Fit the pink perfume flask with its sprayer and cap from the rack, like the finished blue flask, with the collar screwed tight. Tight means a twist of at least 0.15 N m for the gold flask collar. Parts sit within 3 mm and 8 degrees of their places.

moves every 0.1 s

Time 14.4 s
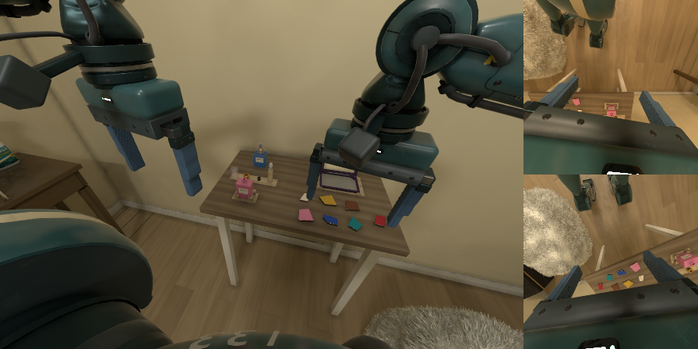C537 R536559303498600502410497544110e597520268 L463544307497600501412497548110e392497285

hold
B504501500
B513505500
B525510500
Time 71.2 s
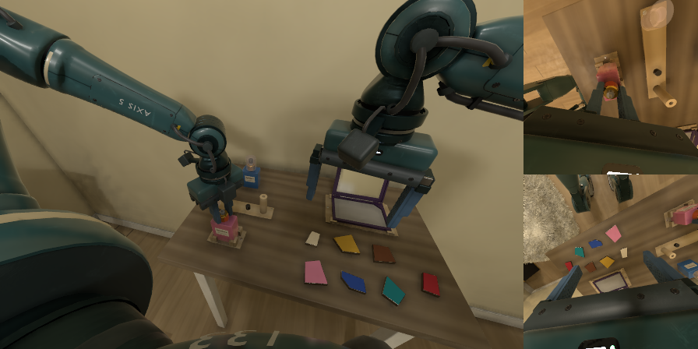C537 R540555301498600502410497543110e602516266 L479589330502600503571497570025e419494312

L500502500500518500500
L500502500500522500500
L500501500500523500500
L500501500500523500500
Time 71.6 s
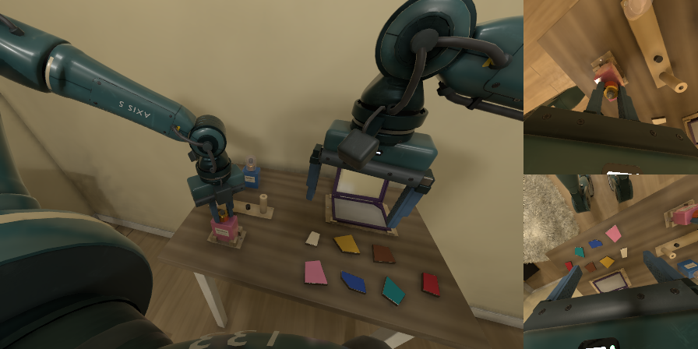C537 R540555301498600502410497543110e602516266 L479589330502600502589497545025e418496313

L500501500500523500500
L500502500500523500500
L500502500500524500500
L500501500500523500500
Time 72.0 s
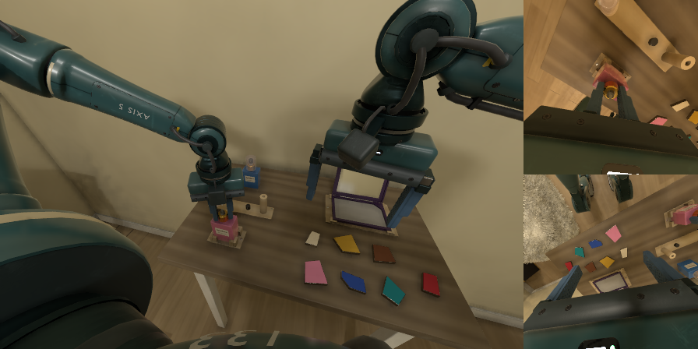C537 R540555301498600502410497543110e602516266 L480589330503600501599497512025e416498314

L500501500500523500500
L500501500500523500500
L500502500500523500500
L500502500500523500500
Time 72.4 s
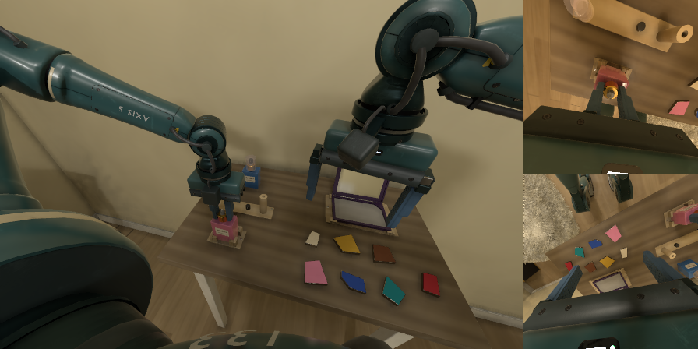C537 R540555301498600502410497543110e602516266 L480589330503600500597497477025e415500315

L500501500500523500500
L500501500500523500500
L500501500500523500500
L500501500500523500500
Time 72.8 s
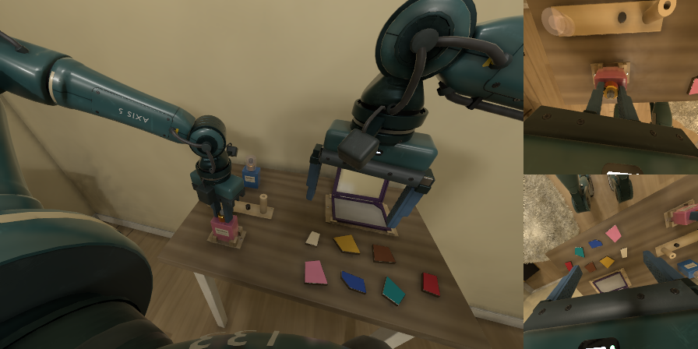C537 R540555301498600502410497543110e602516266 L481589330503600499584497445025e414502315

L500502500500523500500
L500502500500523500500
L500501500500523500500
L500501500500523500500
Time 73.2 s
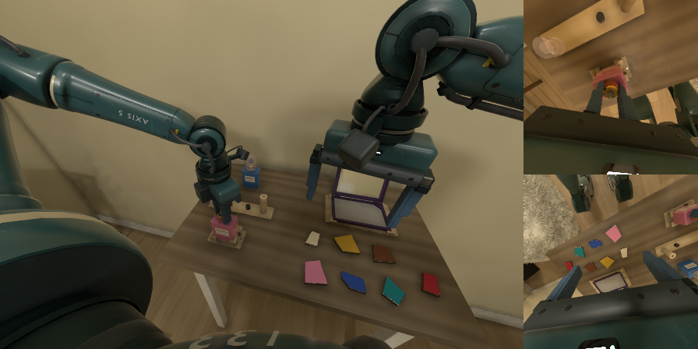C537 R540555301498600502410497543110e602516266 L481589330502600498560497420025e413503315

L500501500500523500500
L500501500500523500500
L500502500500523500500
L500502500500519500500
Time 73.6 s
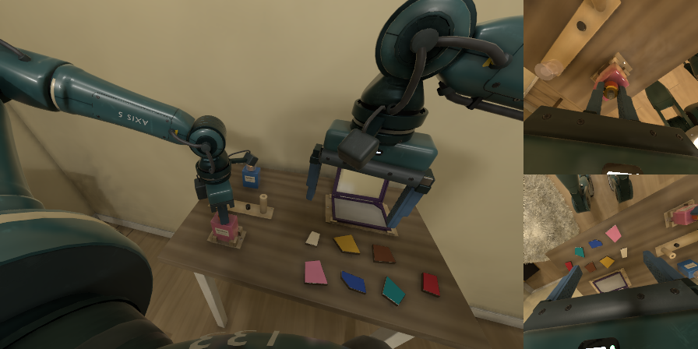C537 R540555301498600502410497543110e602516266 L481589329501600497529497404025e412505316

L500501500500513500500
L500501500500510500500
L500500500500498500500
hold
